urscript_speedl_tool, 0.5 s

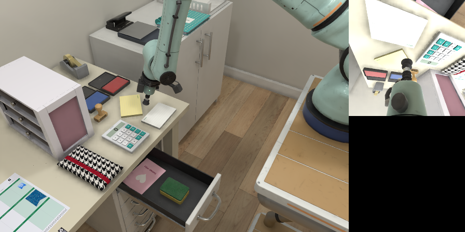R -101 643 770, -24 97 3, 1 4 -100, 40. Camera 1458, 0 68 74, 100 0 0

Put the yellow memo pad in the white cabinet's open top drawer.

speedl(in_tool([-0.081, -0.144, 0.037, -0.13, 0.20, -0.29]), a=5)
rq_move(0)
